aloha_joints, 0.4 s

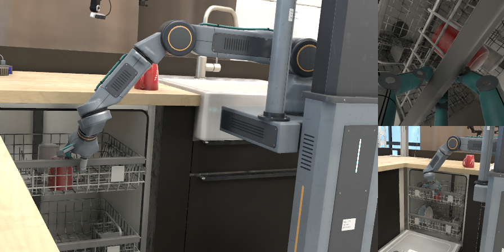R joints -79 80 62 -77 56 112, 348 602 104, 67 0 -74, 74 0 67, 20, tips 0 -21 148, 14 9 147, -14 9 147. Torso joints 505. Camera -1178 987 514, 88 -44 -17, -44 -90 8
[-1.374, 1.404, 1.083, -1.340, 0.976, 1.948, 0.14, 0.000, -0.021, 0.148, 0.014, 0.009, 0.147, -0.014, 0.009, 0.147, 0.505]

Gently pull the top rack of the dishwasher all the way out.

[-1.443, 1.389, 1.125, -1.333, 1.005, 1.999, 0.14, 0.000, 0.008, 0.127, -0.023, -0.013, 0.114, 0.023, -0.013, 0.114, 0.505]
